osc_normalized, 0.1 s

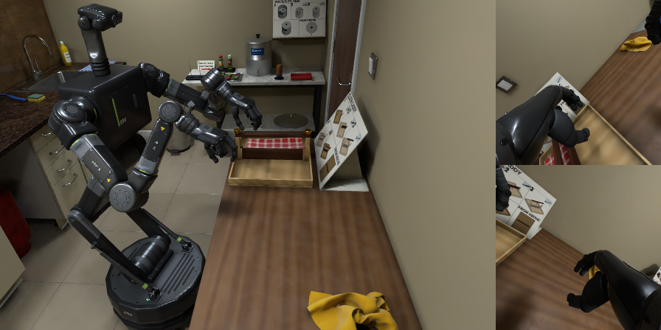R 522 -119 264, 26 3 -96, 96 11 26, 45, tips 15 17 124, 24 77 125, 6 77 125, -10 40 66, -21 39 59. L 521 121 263, 25 -2 -97, -96 10 -25, 45, tips 15 -17 124, 24 -77 125, 6 -77 125, -10 -40 66, -21 -39 60. Base. Camera 940 -972 833, -31 79 -54, 94 34 -4

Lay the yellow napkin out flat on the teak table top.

[0.002, -0.004, -0.001, 0.004, 0.001, 0.000, 0.05, 0.000, 0.000, 0.000, 0.000, 0.000, 0.000, 0.000, 0.000, 0.000, 0.000, 0.000, 0.000, 0.000, 0.000, 0.000, 0.002, -0.004, 0.000, 0.004, 0.001, 0.000, 0.06, 0.000, 0.000, 0.000, 0.000, 0.000, 0.000, 0.000, 0.000, 0.000, 0.000, 0.000, 0.000, 0.000, 0.000, 0.000, 0.058, -0.168, 0.012]
